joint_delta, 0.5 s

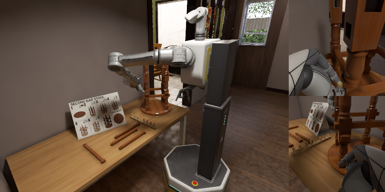R joints -13 71 -60 126 -21 -10 94, 253 -199 740, -20 54 -82, 94 35 0, 73, tips 9 -10 133, 16 110 135, 6 47 80, -11 43 72. L joints 77 49 -109 108 77 -2 44, 552 21 835, -38 -43 -82, -72 69 -3, 0, tips 17 -40 134, 18 -64 135, 7 -48 68, -11 -47 60. Torso joints 729. Base. Camera -406 1141 1411, 60 -70 -39, -77 -63 -4

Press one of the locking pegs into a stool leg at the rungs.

R500500500500500500500499t500500500i500502500m500500500r500500500 L487496506493494499497499t502484494i502515494m500500500r500500500 B500500500
